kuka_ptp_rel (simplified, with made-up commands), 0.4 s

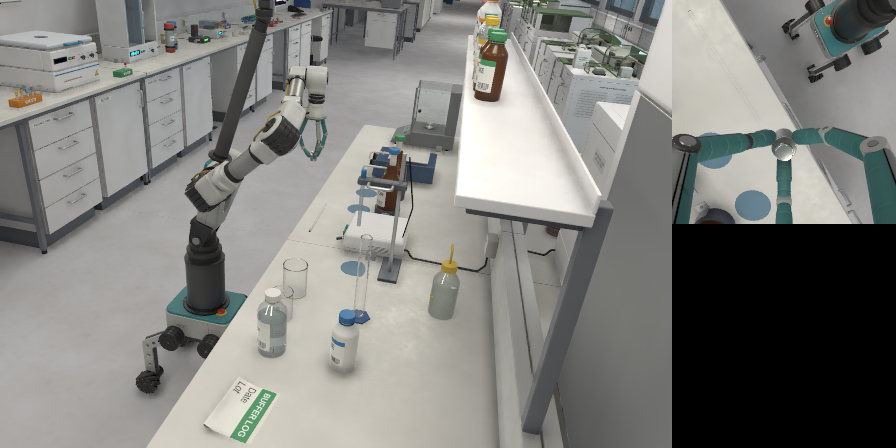R joints 149 10 -70 99 136 -105 -18, 416 107 198, 0 0 -100, -51 86 0, 19, tips 0 -16 198, 13 8 198, -14 8 198. Torso joints 133. Base. Camera 915 -1774 890, -18 87 -45, 97 24 7

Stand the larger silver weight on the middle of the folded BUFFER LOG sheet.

PTP_REL {A1 0.05, A2 -0.32, A3 -0.05, A4 -0.24, A5 -0.05, A6 -0.02, A7 0.03}
GRIP(4.4)
SET_base({forward 0.1, left -78.1, turn_left -0.10})
